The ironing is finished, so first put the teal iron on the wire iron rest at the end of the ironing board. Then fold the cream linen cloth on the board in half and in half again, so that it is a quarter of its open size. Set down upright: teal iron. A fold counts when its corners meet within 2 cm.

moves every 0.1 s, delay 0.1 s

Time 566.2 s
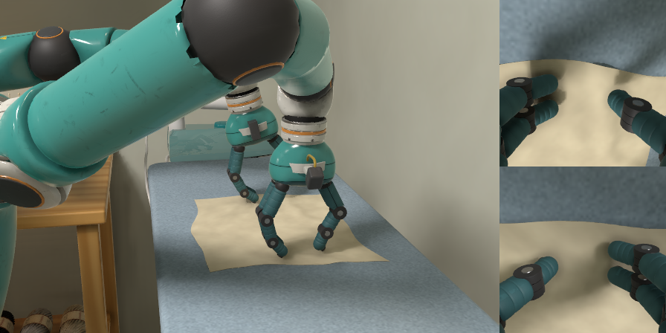C517 R517585442500600500402500483039t500471645i512528646m488528646e497505372 L506582497525597503595475517040t500529646i512473646m488473646e417527501

L501507500i500499501m500499501
Li500498501m500498501
Rm500500501 Li500497502m500497502
R500502501i500500501 L501506501i500496502
R496503505 L497506506499501502500m500496502
R490504511i500501501m500501501 L492506511499500504500i500495502
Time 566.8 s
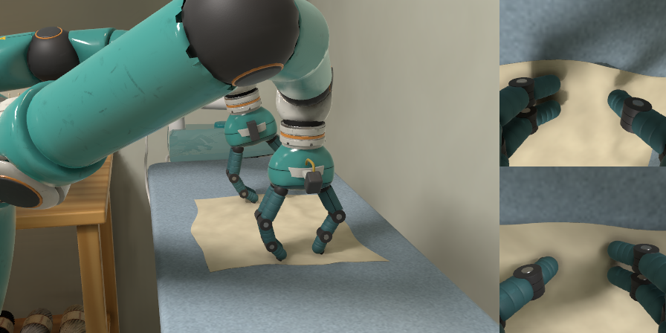C517 R516585442500600500402500483039t500471645i512527646m488527646e497505373 L506583497525597503595475517038t500529646i512474646m488475646e417527502

R486504514 L488505516500500506500i500493502m500493501
R484504516 L485506518500500506500i500492502
R483504515i500504501m500504501 L485506517500500506500i500491502m500491501
R483504515i500505502m500505502 L485506517500500507500m500491502
R483504515m500506502 L484506517500500507500i500490503
